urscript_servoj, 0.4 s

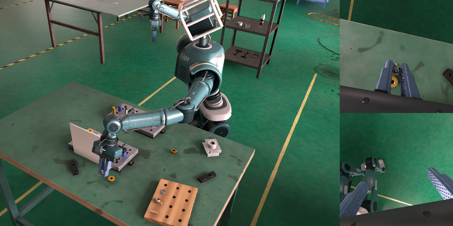R joints 42 101 -8 118 -64 115 -151, 269 -419 266, 0 0 -100, 0 -100 0, 110. L joints 94 67 -93 53 -101 77 41, 513 657 103, 19 26 -94, 81 -58 0, 15. Torso joints 327. Base. Camera 375 1558 1003, -10 -82 -56, -99 9 5
servoj([0.7248, 1.7667, -0.1315, 2.0620, -1.1218, 2.0114, -2.6336]) # right
rq_move(0) # right
servoj([1.6465, 1.1764, -1.6304, 0.9235, -1.7675, 1.3389, 0.7155]) # left
rq_move(221) # left
set_torso([0.327])
set_base([0.000, 0.000, 0.0000])

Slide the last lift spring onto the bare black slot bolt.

servoj([0.7239, 1.7663, -0.1302, 2.0618, -1.1216, 2.0116, -2.6334]) # right
servoj([1.8072, 1.2349, -1.5430, 1.1370, -1.7364, 1.5196, 0.3999]) # left
rq_move(255) # left
